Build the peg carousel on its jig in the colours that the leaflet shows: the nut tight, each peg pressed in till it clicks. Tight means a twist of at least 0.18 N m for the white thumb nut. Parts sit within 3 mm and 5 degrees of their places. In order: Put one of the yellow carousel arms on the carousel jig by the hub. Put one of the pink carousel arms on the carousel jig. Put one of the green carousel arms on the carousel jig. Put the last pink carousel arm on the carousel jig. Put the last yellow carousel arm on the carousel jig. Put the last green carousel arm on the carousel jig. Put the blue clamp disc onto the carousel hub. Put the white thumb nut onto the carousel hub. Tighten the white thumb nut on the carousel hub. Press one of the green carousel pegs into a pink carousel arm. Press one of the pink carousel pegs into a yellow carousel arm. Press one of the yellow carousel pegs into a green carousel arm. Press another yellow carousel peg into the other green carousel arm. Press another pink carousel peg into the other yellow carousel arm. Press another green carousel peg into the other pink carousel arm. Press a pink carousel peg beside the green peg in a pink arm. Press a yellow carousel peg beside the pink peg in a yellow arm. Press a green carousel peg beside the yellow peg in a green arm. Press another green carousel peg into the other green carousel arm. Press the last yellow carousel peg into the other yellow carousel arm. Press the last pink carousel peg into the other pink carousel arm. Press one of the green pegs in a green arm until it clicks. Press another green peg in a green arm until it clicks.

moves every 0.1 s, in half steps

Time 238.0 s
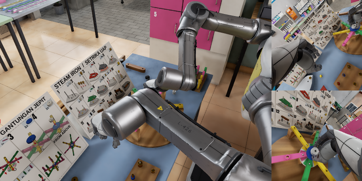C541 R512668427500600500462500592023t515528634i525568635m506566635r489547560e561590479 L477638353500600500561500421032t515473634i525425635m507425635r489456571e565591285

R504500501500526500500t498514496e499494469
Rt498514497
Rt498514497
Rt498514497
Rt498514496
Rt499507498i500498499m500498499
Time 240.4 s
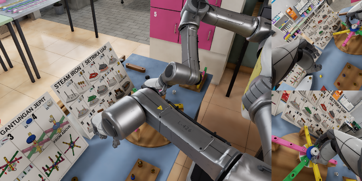C541 R512668427500600501417500556044t514520634i525581635m506581635r489543571e564586490 L477638353500600500561500421032t515473634i525425635m507425635r489456571e565591285

R502498499498416501500e518506576
R502498499497416499500e520508576
R502498499497416499500e521512573
R502498499498416501500e521512565
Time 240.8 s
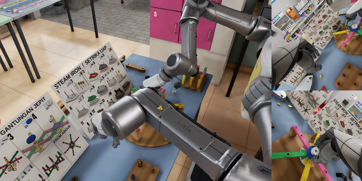C541 R512668426501600502400501495044t514520634i525581635m506581635r489543571e568587506 L477638353500600500561500421032t515473634i525425635m507425635r489456571e565591285

R503498501496418501500e521504554
R504498501496418499500e518492536
R504498501497416499500e514472510
R502496499497424499500e511450482
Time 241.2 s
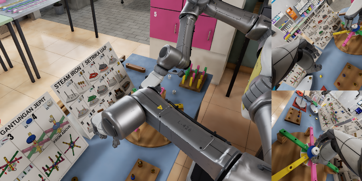C541 R513668426500600502423501436044t514520634i525581635m506581635r489543571e572583513 L477638353500600500561500421032t515473634i525425635m507425635r489456571e565591285

R500496500497438499500e505446463
R498494501498448501500e496488482
R500494500498448501500e486570528
R505498503500436500500e478634545
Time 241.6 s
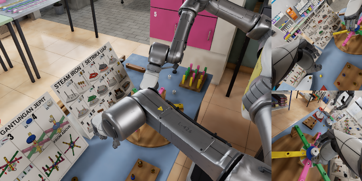C541 R512668426500600501458500409044t514520634i525581635m506581635r489543571e572583512 L477638353500600500561500421032t515473634i525425635m507425635r489456571e565591285

R504498505500424500500e474636519
R503498503499418498500e471606480
R504496499501420497500e468576453
R505496496501436497500e473550448
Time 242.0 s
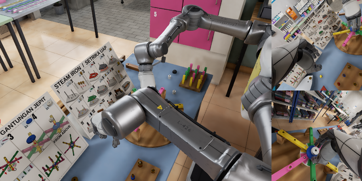C541 R512668426499600500515500401044t514520634i525581635m506581635r489543571e567606512 L477638353500600500561500421032t515473634i525425635m507425635r489456571e565591285

R504498499501454497500e481528454
R503500503502476499500
hold
hold
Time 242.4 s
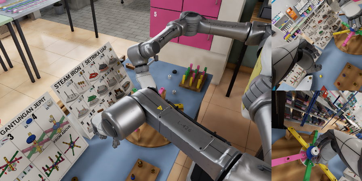C541 R512668426500600500536500407044t514520634i525581635m506581635r489543571e564610507 L477638353500600500561500421032t515473634i525425635m507425635r489456571e565590285

hold
R502498499500500500500t501503500i500498500m501498500
Rt501506500i500495500m501495500
Rm500495500
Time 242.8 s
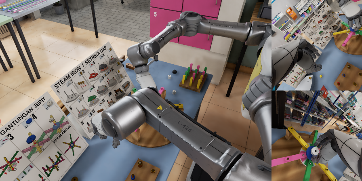C541 R512668426500600500536500407040t514523634i525579635m507579635r489543571e564610506 L477638353500600500561500421032t515473634i525425635m507425635r489456571e565590285

Rt501505500i500495500m500495500
Rt501505500i500495500m500495500
Rt501505500i500495500m500495500
Rt500500499i500495500m500495500
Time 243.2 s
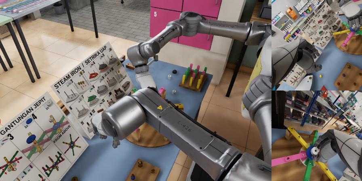C541 R512668426500600500536500407028t515528635i525572635m507572635r489543571e564610506 L477638353500600500561500421032t515473634i525425635m507425635r489456571e565590285

Rt500499500i500495500m500495500
Ri500498500m500495500
Ri500501500m500495500
R503498501500502500500t500503500i500499500m500499500
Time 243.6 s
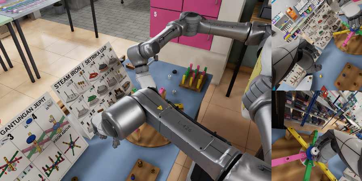C541 R512668426500600500536500407026t515526635i526570636m507568636r489543571e564610506 L477638353500600500561500421032t515473634i525425635m507425635r489456571e565590285

R503500501500514500500t501508498i500496499m500498498r500500499
R503500501500528500500t501510498i500495499m500497498r500500497
R504498501501542502500t501507498e513476529
R504498501501554502500t500508498i499496499r500500497e520462536
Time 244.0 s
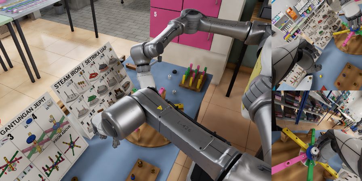C541 R512668426500600501517501401023t515528634i526569635m507568635r489544569e566607511 L477638353500600500561500421032t515473634i525425635m507425635r489456571e565591285

R504498501500560500500t501509498i499495499m499496499r500500497e520452531
R503498501498560501500t501511498r500500497e519440521
R503498501499560503500t501512497i499494498m500495498r500500497
R503498501501560502500t501514497m500495498r500501497
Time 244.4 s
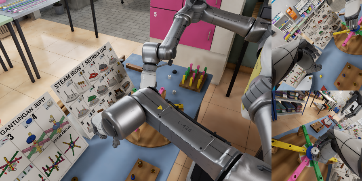C541 R512668426500600501471501404023t515529634i526568635m507567635r489544565e571593515 L477638353500600500561500421032t515473634i525425635m507425635r489456571e565591285

R503498501501560502500t501513497r500501497e514418477
R504498501499560503500t501513497r500501497e509458489
R504498501498558501500t501513497e502506508
R504498501498558501500t501513497r500501498
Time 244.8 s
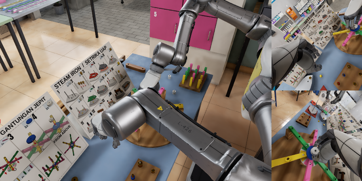C541 R512668426501600501432501426022t515529634i526568635m507567635r489545562e573583514 L477638353500600500561500421032t515473634i525425635m507425635r489456571e565591285

R503498501499560503500t501513497
R503498501501560502500t501513497r499502499
R503498501501560502500t501513497
R502498499501560502500t501513497e484508469
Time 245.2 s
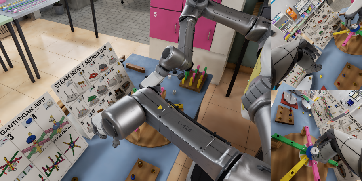C541 R512668427500600500407500464022t515529634i526569635m507567635r489547560e571590514 L477638353500600500561500421032t515473634i525425635m507425635r489456571e565591285

R502498499500560500500t500513497e480498458
R503498501502560499500t500513497e480496452
R503498501503560501500t500513496e481498447
R503498501503560501500t500513497e481498445
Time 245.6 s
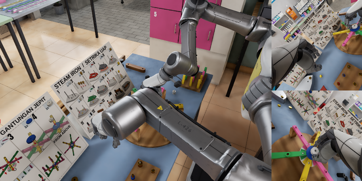C541 R512668427500600500400500508022t515529634i526568635m507567635r488547560e567589505 L477638353500600500561500421032t515473634i525425635m507425635r489456571e565591285

R501498502502560499500t500513497e481496441
R501498502502560499500t500513497e483498440
R503498501502560499500t500513497e485502440
R504498501502560499500t500513497m500496499
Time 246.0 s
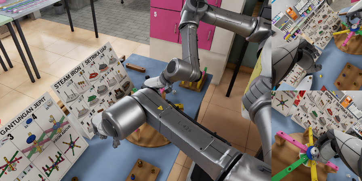C541 R512668427500600499414501551022t515528634i526568635m507566635r488547560e564588494 L477638353500600500561500421032t515473634i525425635m507425635r489456571e565591285

R504498501503560501500t500513497
R504500501504560499500t500514497
R503500503504560499500t500513497
R503498503502558499500t500514497e491508446
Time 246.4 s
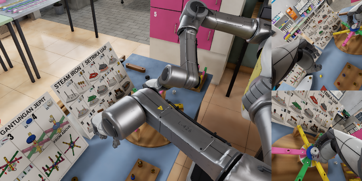C541 R513668427500600500446500584022t515528634i526568635m507566635r488547560e562591483 L477638353500600500561500421032t515473634i525425635m507425635r489456571e565591285

R503498501502546499500t500514497e497496451
R503498501502532499500t500514497e499496463
R503498503502518499500t500513497e500502479
Rt500514497
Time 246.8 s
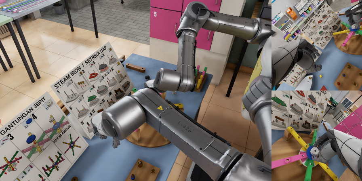C541 R513668427500600500469500595022t515528634i526568635m507566635r488547560e561590477 L477638353500600500561500421032t515473634i525425635m507425635r489456571e565591285

Rt500514497
Rt500514497
Rt500510498i499496499m500498499
Rt500503500i500499500m500499500
Rt500499500i500501500m500501500
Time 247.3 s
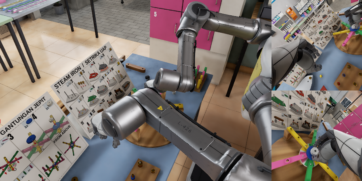C541 R513668427500600500469500595024t515527635i526568635m507566635r488547560e561590476 L477638353500600500561500421032t515473634i525425635m507425635r489456571e565591285

hold
R504500501i500502500m500502500
Rt500501500
Rt500498499i500504500m500504500
